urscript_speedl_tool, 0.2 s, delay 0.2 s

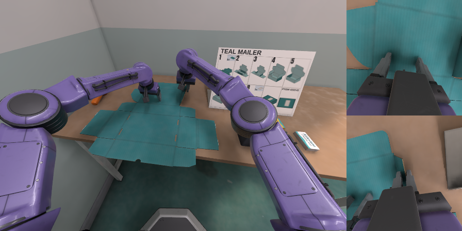R 73 365 591, 7 92 39, 99 -1 -16, 15. L -117 406 559, 7 91 40, 98 0 -18, 69. Base. Head 1 45. Camera 425, 0 70 71, 100 0 0

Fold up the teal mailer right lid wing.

speedl(in_tool([0.003, 0.002, -0.021, 0.32, 0.02, 0.10]), a=5) # right
rq_move(164) # right
speedl(in_tool([-0.003, 0.000, 0.012, 0.00, 0.00, 0.00]), a=5) # left
rq_move(66) # left
set_base([0.000, 0.000, 0.00])
set_head([0.00, 0.00])
